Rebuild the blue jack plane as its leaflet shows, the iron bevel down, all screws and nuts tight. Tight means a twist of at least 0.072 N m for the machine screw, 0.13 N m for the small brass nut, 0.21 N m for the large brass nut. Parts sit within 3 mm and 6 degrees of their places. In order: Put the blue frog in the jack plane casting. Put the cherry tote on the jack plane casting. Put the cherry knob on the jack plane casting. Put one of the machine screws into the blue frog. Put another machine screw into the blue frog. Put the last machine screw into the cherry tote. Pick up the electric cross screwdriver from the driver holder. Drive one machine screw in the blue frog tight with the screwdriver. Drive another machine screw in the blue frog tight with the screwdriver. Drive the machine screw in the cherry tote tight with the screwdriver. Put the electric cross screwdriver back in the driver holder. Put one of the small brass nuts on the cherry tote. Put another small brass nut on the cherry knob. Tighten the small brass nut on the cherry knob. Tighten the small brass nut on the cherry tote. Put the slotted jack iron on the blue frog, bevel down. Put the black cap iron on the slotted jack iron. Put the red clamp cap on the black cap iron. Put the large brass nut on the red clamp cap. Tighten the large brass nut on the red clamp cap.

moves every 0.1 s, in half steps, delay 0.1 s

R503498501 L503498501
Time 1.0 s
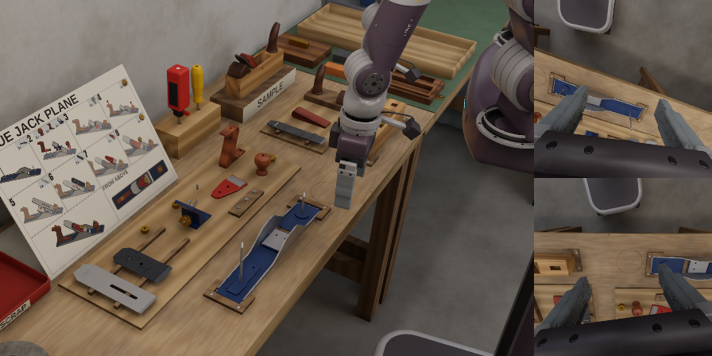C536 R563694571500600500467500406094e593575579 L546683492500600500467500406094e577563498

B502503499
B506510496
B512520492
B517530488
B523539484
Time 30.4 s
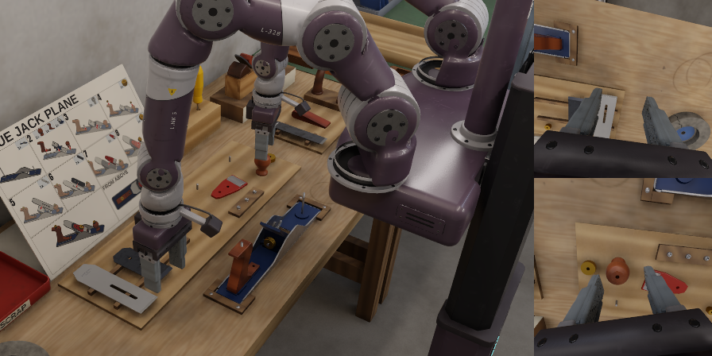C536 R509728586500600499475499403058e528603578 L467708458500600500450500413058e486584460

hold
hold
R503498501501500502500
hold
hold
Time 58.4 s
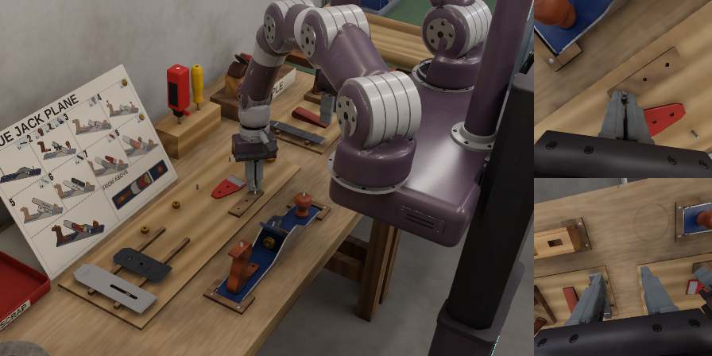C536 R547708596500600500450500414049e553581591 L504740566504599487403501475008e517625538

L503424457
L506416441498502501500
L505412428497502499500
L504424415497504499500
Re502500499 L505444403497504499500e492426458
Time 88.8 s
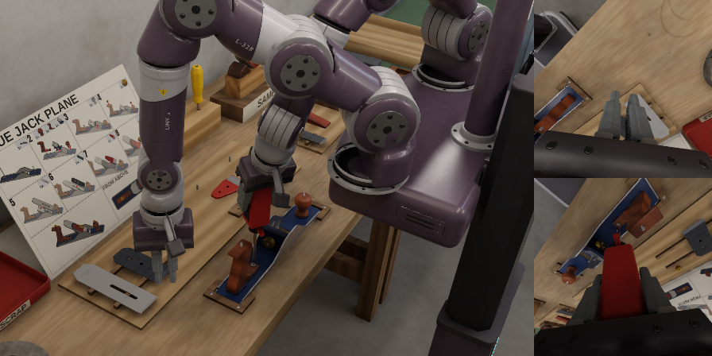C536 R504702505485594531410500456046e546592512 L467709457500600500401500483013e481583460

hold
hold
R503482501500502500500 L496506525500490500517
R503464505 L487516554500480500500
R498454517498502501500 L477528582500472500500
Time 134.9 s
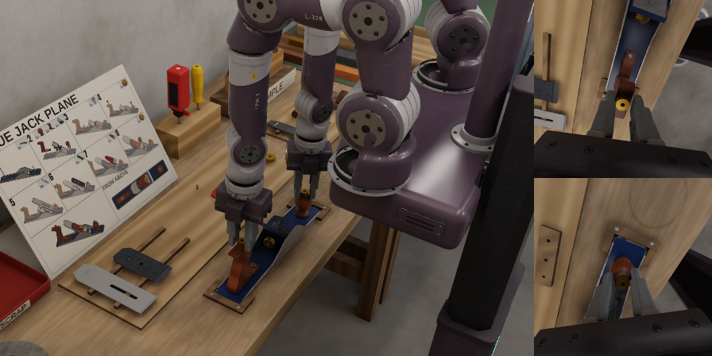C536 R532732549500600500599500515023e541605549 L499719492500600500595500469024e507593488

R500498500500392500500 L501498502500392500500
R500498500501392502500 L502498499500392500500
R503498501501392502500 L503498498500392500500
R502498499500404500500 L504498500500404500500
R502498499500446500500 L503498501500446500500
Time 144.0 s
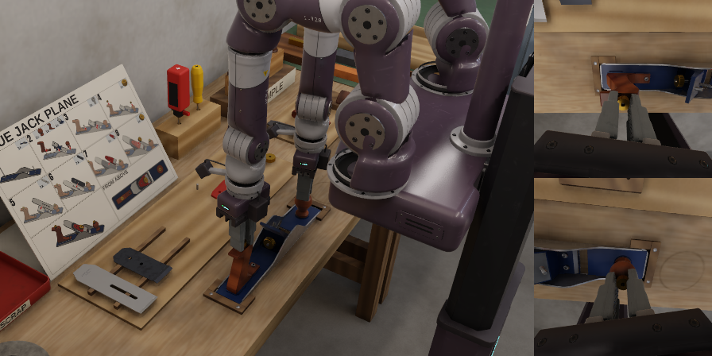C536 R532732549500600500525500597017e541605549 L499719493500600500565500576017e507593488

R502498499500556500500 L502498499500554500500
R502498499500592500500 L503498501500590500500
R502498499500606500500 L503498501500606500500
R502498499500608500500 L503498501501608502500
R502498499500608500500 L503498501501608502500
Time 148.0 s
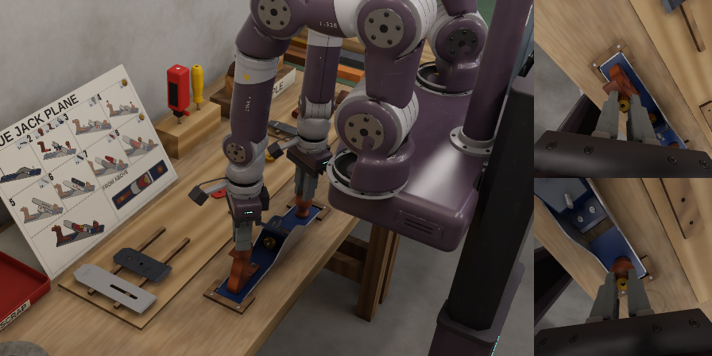C536 R532732549498600500438499579017e544605549 L498719493500600500476500597016e512594486

Re523508501 L504496500
Re523506501 L504494500
Re523506501
Re522506502
Re522506502
hold
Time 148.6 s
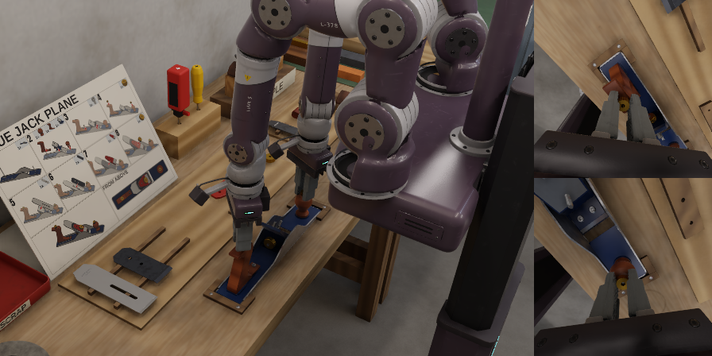C536 R532732549498600500438498579017e544605549 L499719493500600501476499597016e513594486

hold
R500498500499500498514 L504494500500500500540
R502498499500500500511 L504494500500500500540
L504494500500500500540
L502498499500502500511
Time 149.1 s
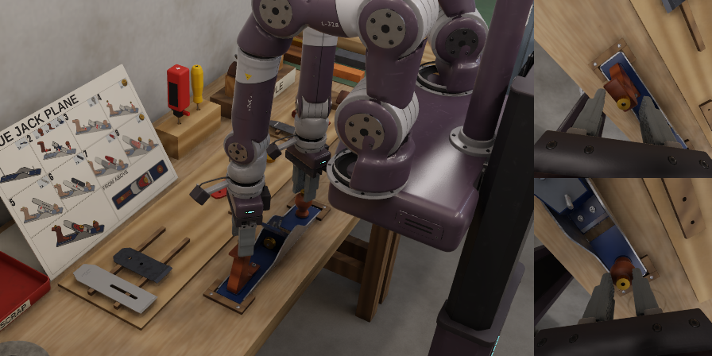C536 R532731549500600500438500579028e541605549 L499719493500600500476499597057e513593486

hold
R500492500 L500490500500500500500
R501478502 L501476502
R504464507500492500500 L500466500500492500500
R508454514500482500500 L495460496500480500500
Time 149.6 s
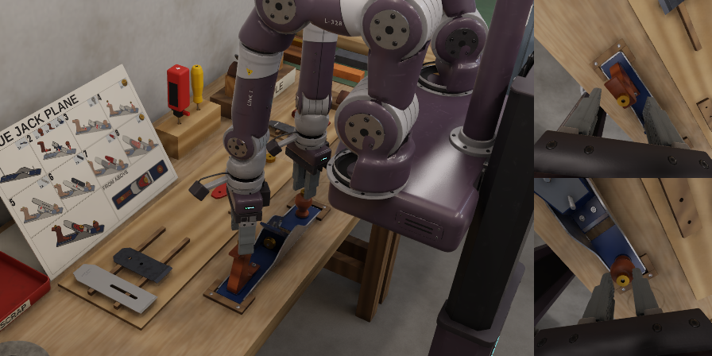C536 R532728550500600500438500578028e540603549 L498715493500600501476499597060e514591485

R513456532500464500500 L486468492500458500500
R520462551500442500500 L475484489500436500500
R524468567500424500500 L466500489499418498500
R526474575500412500500 L461508488499408498500e463512496
R527480579502406499500 L460512486500404500500
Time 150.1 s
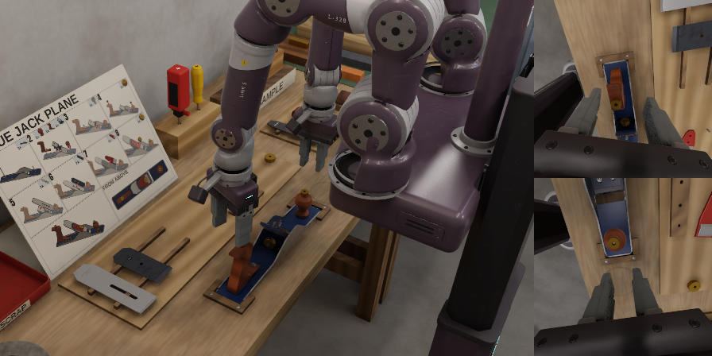C536 R536718562499600499408499539028e545592558 L492711490500600501429500570060e513587482

R529480580502406499500 L460512486498404501500
R530478577502406499500 L462512485498404501500
R530478577503406501500 L462510485501404502500
R530480577503408501500 L462510485500404500500
R531480574503410498500 L462510485500404500500
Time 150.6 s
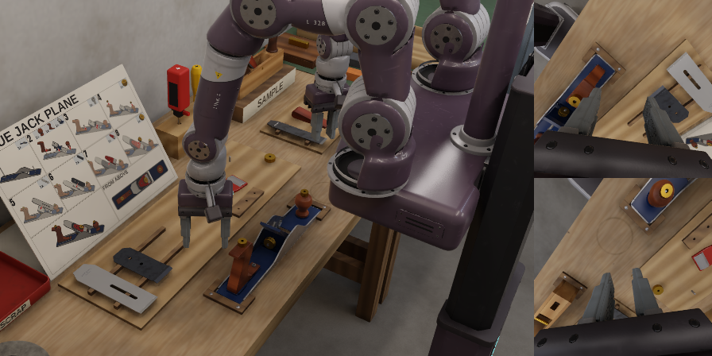C536 R543712583499600499411498454028e552586576 L481715486500600501401500486060e505591480

R526484566503422498500 L459510484498404501500
R521490553502438499500 L459510484498404501500
R517494530502460499500 L462510485500404500500
R510498510 L462510485501404502500
L461512483501404502500
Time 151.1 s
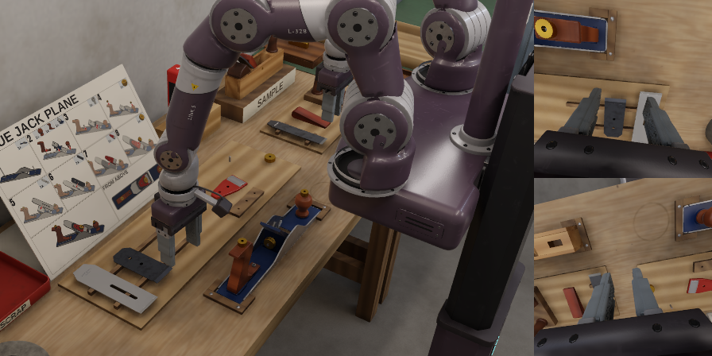C536 R548708597500600500450499414028e557582588 L469718483500600500450501413060e497596478

L459512484500404500500
L460512486500404500500e482522492
L460510486498404501500e484522493
L462510485498404501500e483522491
Re494500506 L462510485501404502500e482524489
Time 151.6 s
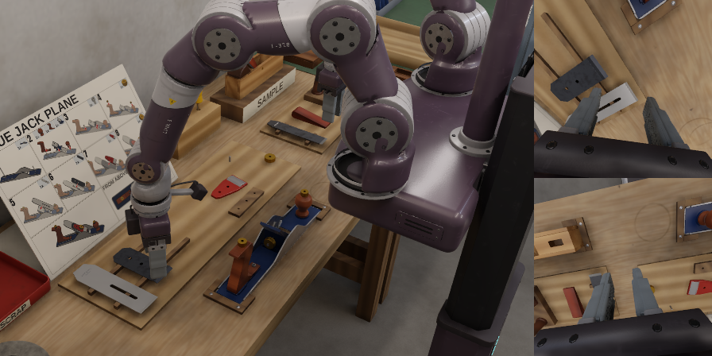C536 R548708597500600500450500414028e556582589 L458721479500600500538500407060e491602475

L462510485501404502500
L462510485500404500500
L460512486500404500500
L462510485498404501500
L461510483499404503500
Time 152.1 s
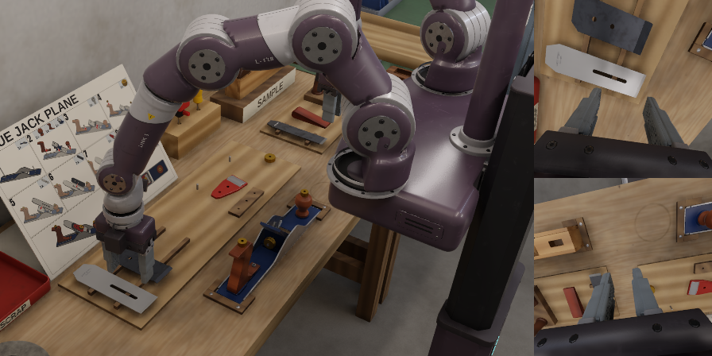C536 R548708597500600500450500414028e555582590 L447725475501600500596499473060e486609472

L462510485499404503500
L463510487500404500500
L460510486501404502500
L463512487499410503500
L465516488498420501500
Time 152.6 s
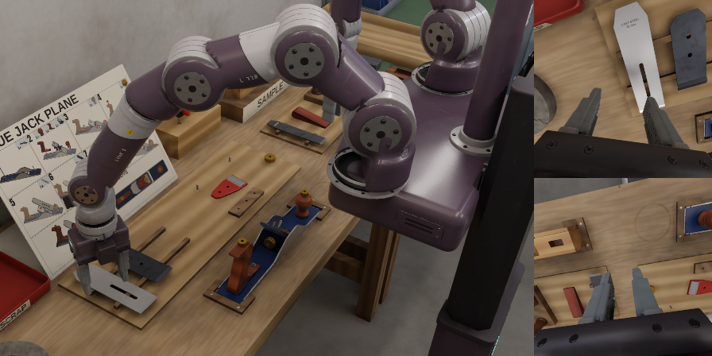C536 R548708597500600500450500414028e555582590 L435728471500600501581499559060e480617470

L474520492500438500500
L485522495501460502500
L494514497499480503500
hold
hold
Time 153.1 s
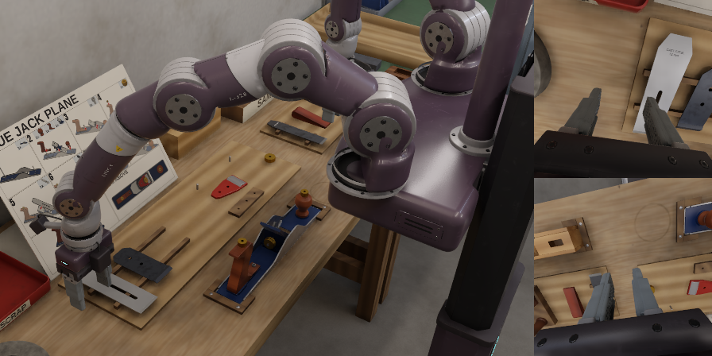C536 R548708597500600500450500414028e555582590 L430733469500600500549500587060e477625469

hold
hold
hold
L500500500
hold
hold
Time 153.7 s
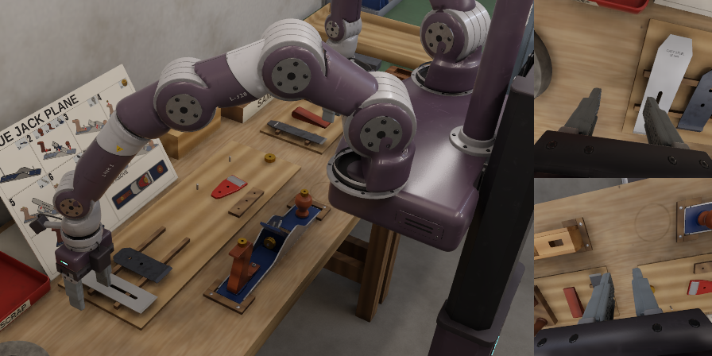C536 R548708597500600500450500414028e555582590 L430734469500600500550500587060e477625469

hold
B500494500
B500480500
B500467500
B500463500
B500470500
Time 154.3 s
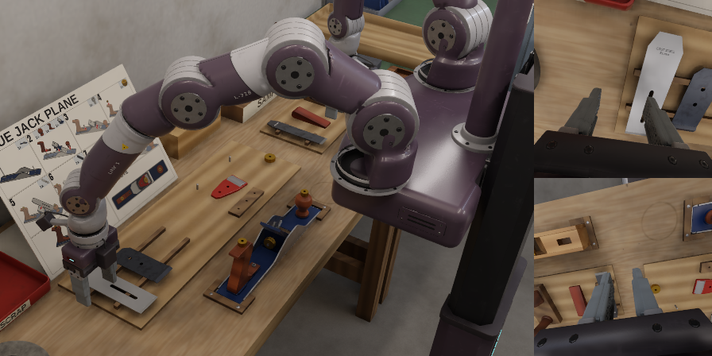C536 R551708602500600501450501414028e559582597 L433734475500600501550499587060e481625476

B500484500
hold
hold
hold
R505500504
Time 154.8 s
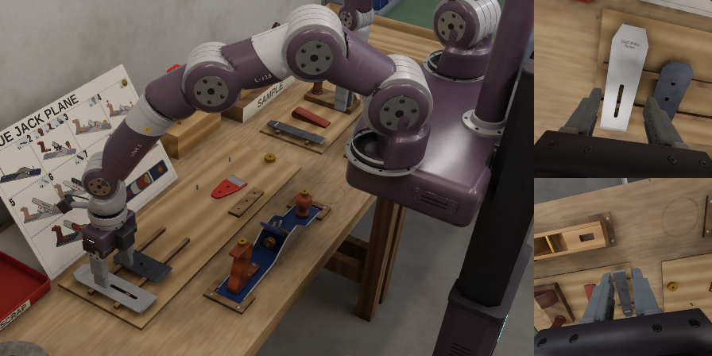C536 R555708610500600500450500414028e563582603 L438734483500600500550500587060e485625482

hold
hold
hold
hold
L495518496500500500504
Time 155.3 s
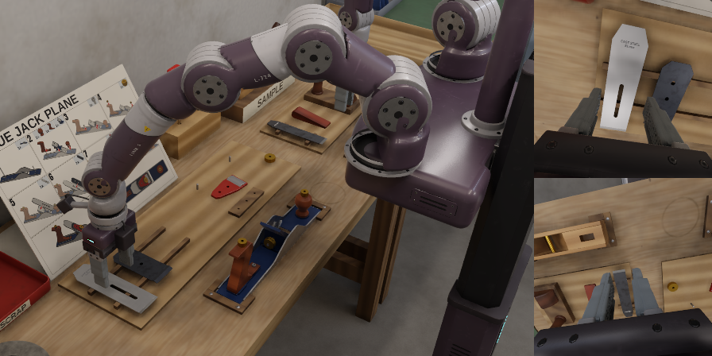C536 R556709611500600500450500414028e563582604 L438733484500600500550500587060e485625482

L494536497
L499542498
L502536499
L504522500
hold
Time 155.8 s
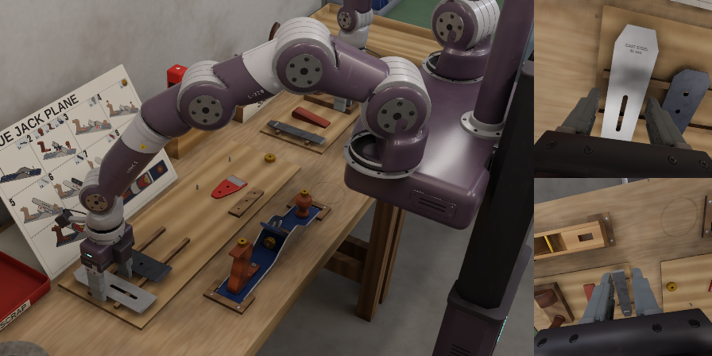C536 R556708610500600500450500414028e563582604 L437742483500600500550500587064e484633482

L502498499
hold
L502498499500502500460
L503498501500502500460
L503498501500500500460
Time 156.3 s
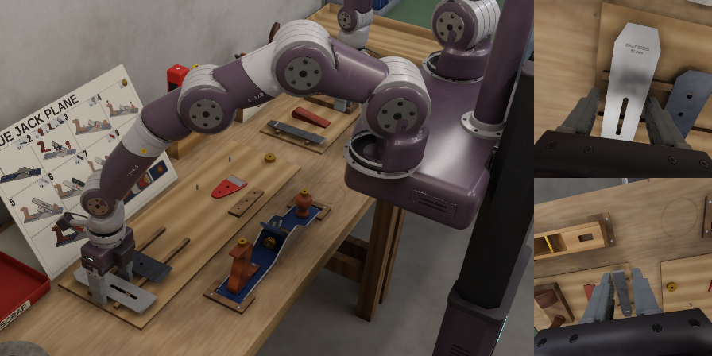C536 R556708610500600500450500414028e563582604 L437743482500600500550500586063e484634482

L503498501500500500490
L502498499500500500490
L502498499500500500490
L502496499
L503486501
L504474502500504500500
L513458506502516499500
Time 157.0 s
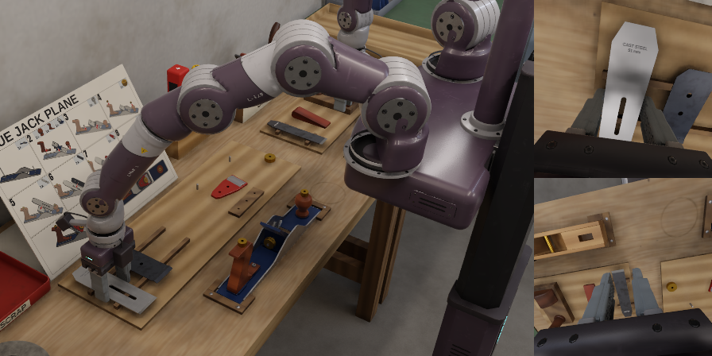C536 R556708610500600500450500414028e563582604 L437742482500600500550500586051e484633482

L526446513502532495500
L541438523501556490500
L556436530502578487500
L565436534505588485500
L568438535507594484500
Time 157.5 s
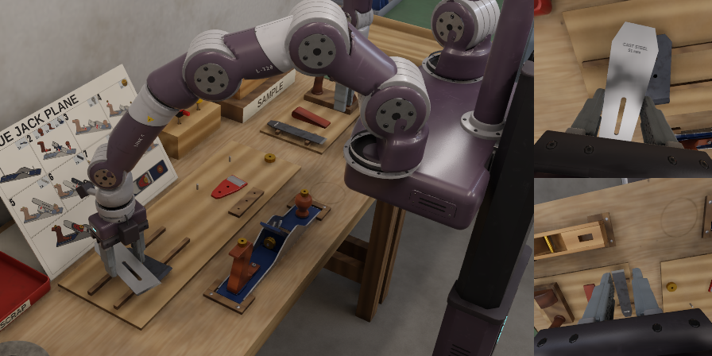C536 R556708610500600500450500414028e563582604 L445729487505600500581496559051e487618485

L568442535509596483500
L568446535511596482500
L568456535512594481500
L568466535512594481500
L568480535515594482500
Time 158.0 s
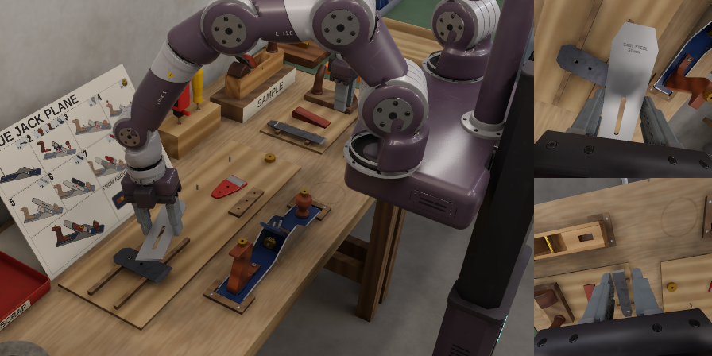C536 R556708610500600500450500414028e563582604 L463715496518598497595482474051e494603491

L568490535517594481500
L567496533519594480500
L566496531518594478500
L566496531516594479500
L565498530512594481500
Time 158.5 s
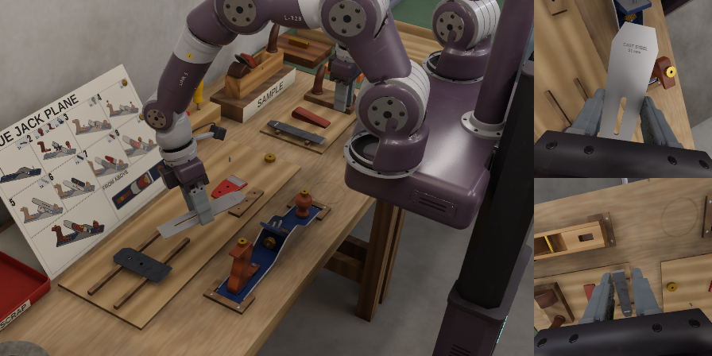C536 R556708610500600500450500414028e563582604 L480712505530595490536479409051e499599500

L561500527505594484500
L558500525498594488500e541500560
L554504522494594490500e547504563
L551508524490594490500e549510566
Re498500501 L549516525486594487500e554522571
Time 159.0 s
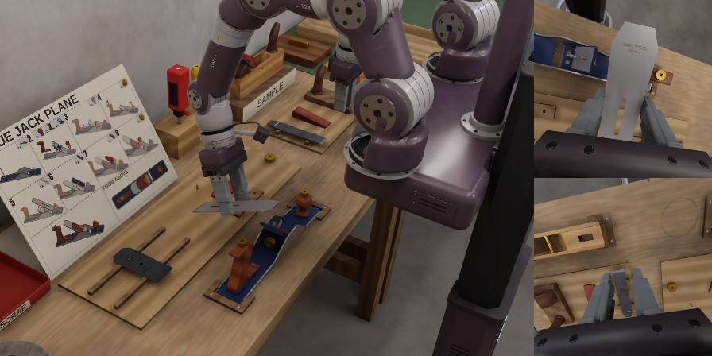C536 R556708610500600500450500414028e563582603 L496713512523591466449482416051e508598514

L549524525483592487500
L549526525482590485500
L549526525479590484500
L548524523475588484500
L542524522472584484500
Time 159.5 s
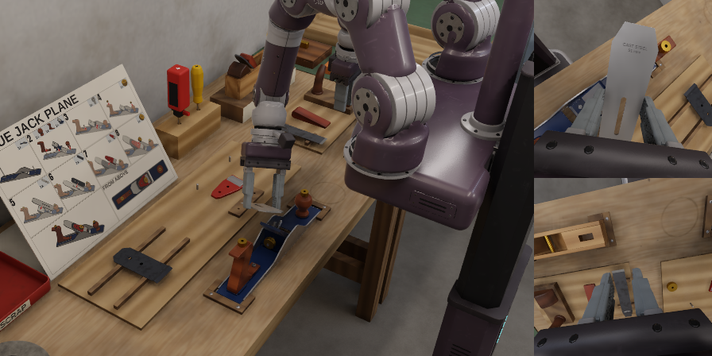C536 R556708611500600500450500414028e563582604 L509719520493582443402485490051e525607534

L534524515476570486500
L523524508481554490500
L508522498488532495500
L500518491496514498500
L499508489499504498500
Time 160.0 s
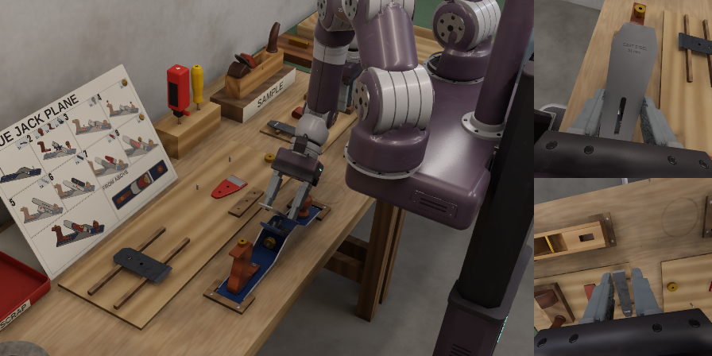C536 R556708611500600500450500414028e563582604 L516726524465571439413499549051e541618544

hold
L501498497
L502498499
hold
L501500497498500501500
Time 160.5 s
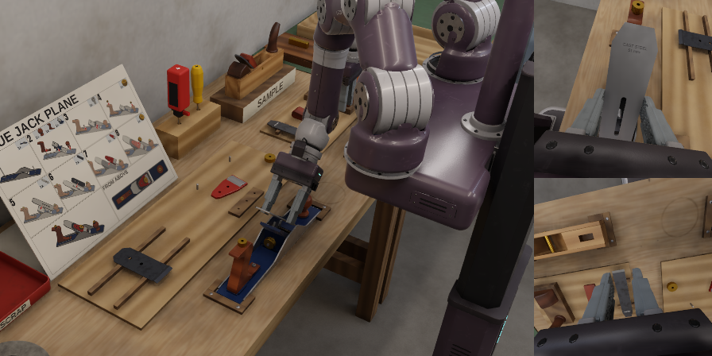C536 R556708611500600500450500414028e563582604 L516727523464571439414500550051e541619544

L500502496
L499504494498500501500
L498506492
hold
hold
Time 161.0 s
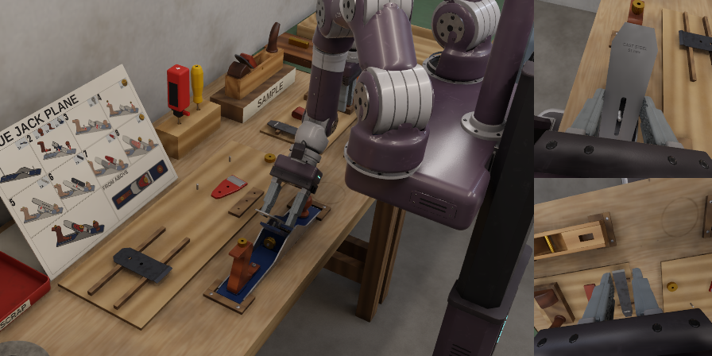C536 R556708611500600500450500414028e563582604 L516728522464570438414500550051e540621544

L501498497
hold
hold
hold
L500498496
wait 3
L499502494
L497506490
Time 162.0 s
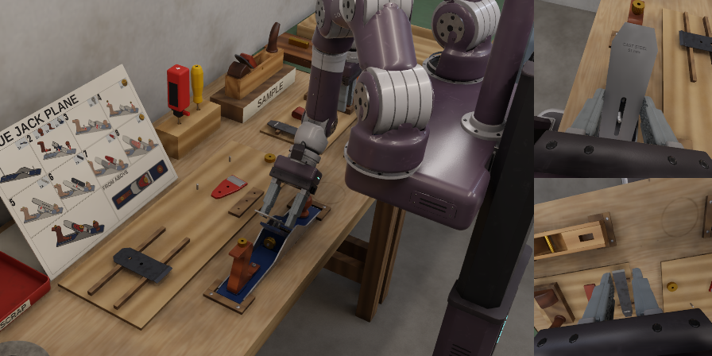C536 R556708611500600500450500414028e563582604 L515728521464570438414500550051e540621544

L496508489
L496508489
L500506491
L502504495
L502504499
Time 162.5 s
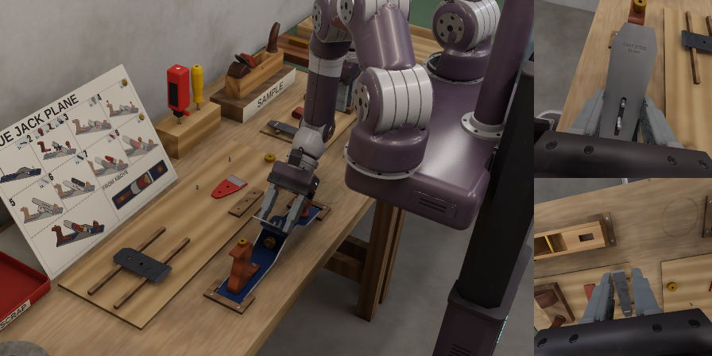C536 R556708611500600500450500414028e563582604 L514731519464570438413500550051e539623543

L503504501
hold
hold
hold
L501500497500500500515
L501500497500500500509
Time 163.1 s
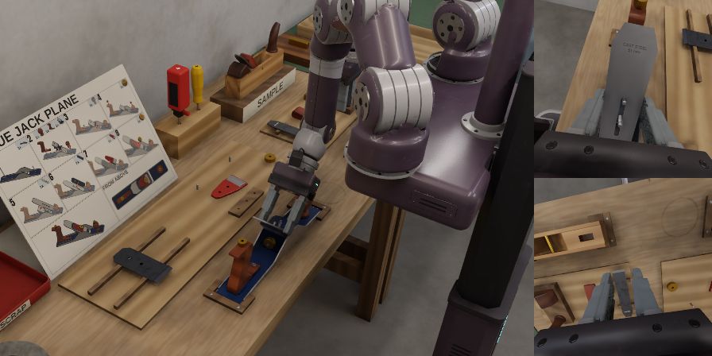C536 R556708611500600500450500414028e563582604 L515732520464570438414500550051e539623544

hold
hold
hold
hold
L503496501
L506488506
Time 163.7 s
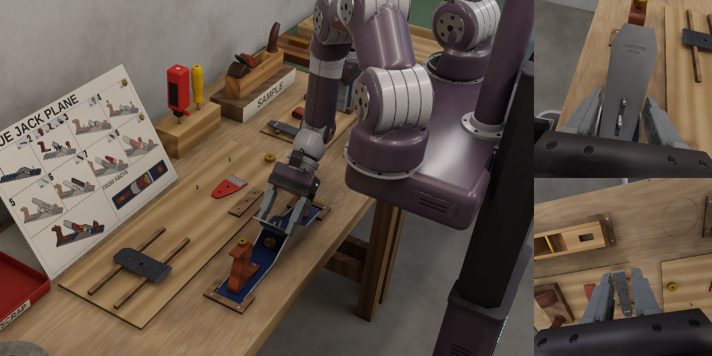C536 R556708611500600500450500414028e563582604 L515732520464570438414500550060e539624544

L507480512501496502500
L507472517505490504500
L501466513513474506500
L489464504521452509500
L476468491526434513500
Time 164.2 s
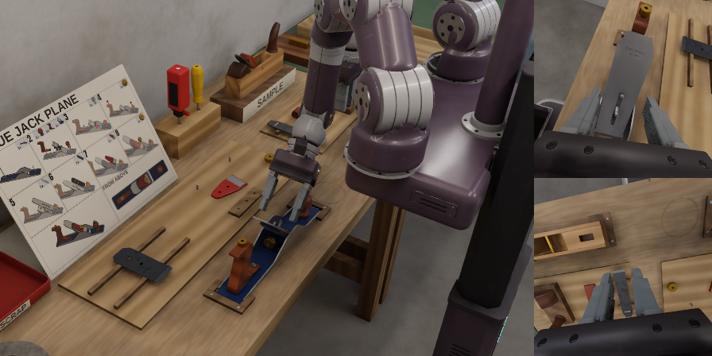C536 R556708611500600500450500414028e563582604 L516725524470573438407494537060e539617543

L466470485529420518500
L462472482529412518500
L461470481526410517500
L461470483521410516500
L462472485518410515500
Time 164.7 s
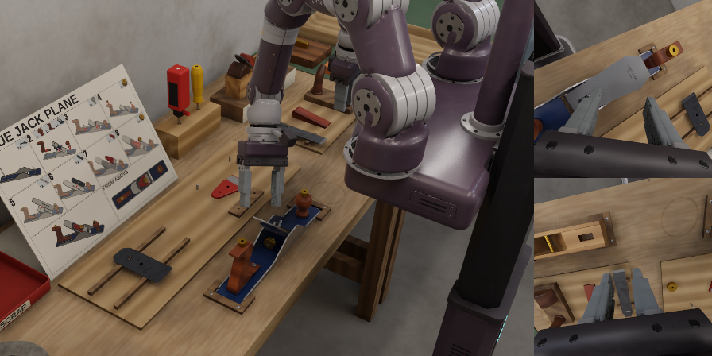C536 R556708611500600500450500414028e563582604 L506717520504586449412479458060e521604531

L460478486514408513500
L457484485510406510500
L455490486508408509500
L454496485502408512500
L452500484497408515500
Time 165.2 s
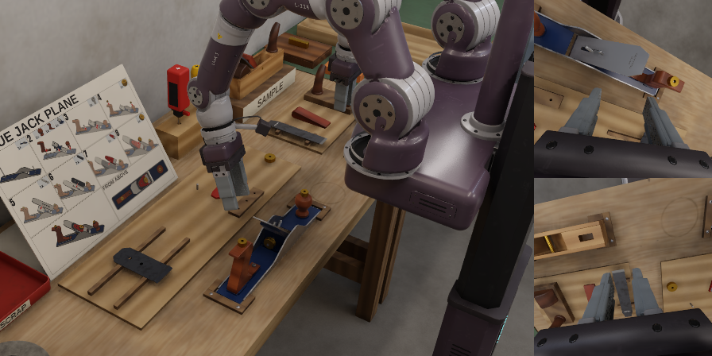C536 R556708610500600500450500414028e563582604 L494713517529592475480480404060e507599515

L452500484492410518500
L447500484487410521500
L445502481484410521500
L445502481484410521500
L445502481485410522500
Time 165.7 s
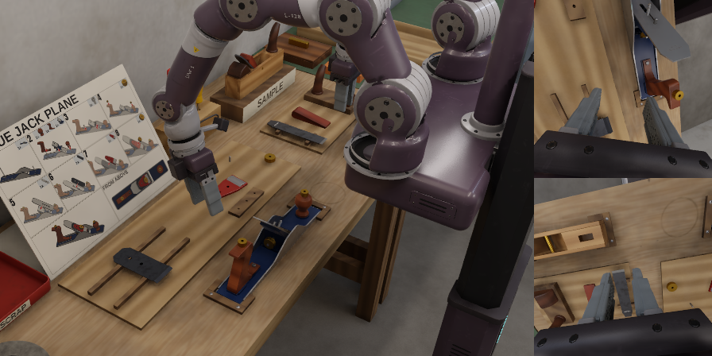C536 R556708610500600500450500414028e563582604 L479713512527596490563475426060e500600505

L444508479485408522500
L444516479488408519500
L444528479489408518500
L444540479489408518500
Re497500502 L444546479492408518500e484548484
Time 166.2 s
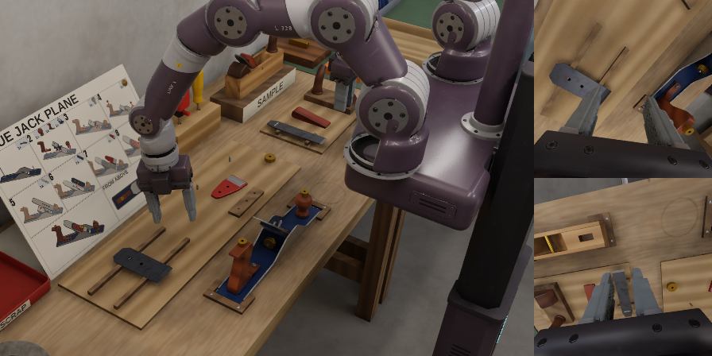C536 R556708610500600500450500414028e563582604 L464719507515599497599485505060e494604499

L447546480494408517500
L450546480495410516500
L450546480497416515500
L460542486498434513500
L473536490499456510500
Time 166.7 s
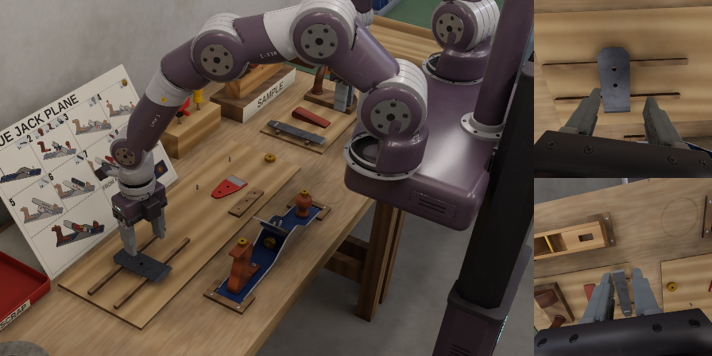C536 R556708610500600500450500414028e563582604 L449732502504600500563498577060e489617494

L488524495499476507500
L497510499
hold
L503498501500500500500
hold
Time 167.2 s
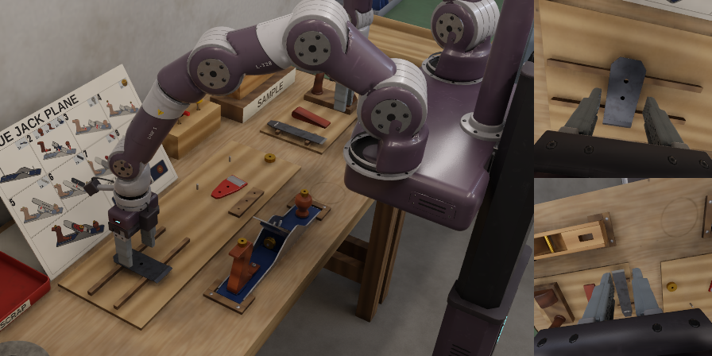C536 R556708610500600500450500414028e563582604 L446736501500600500550500586060e488623494

hold
L500512500500500500504
L500526500
L503530501
L503526501
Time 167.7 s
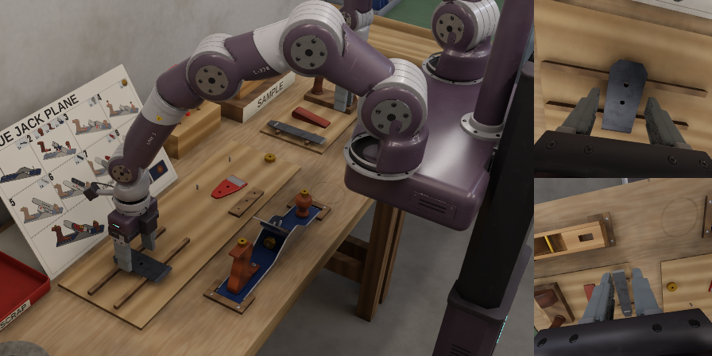C536 R556708610500600500450500414028e563582604 L446740501501600500550500587064e487626494

L502514499501500502500
hold
hold
L503498501
hold
hold
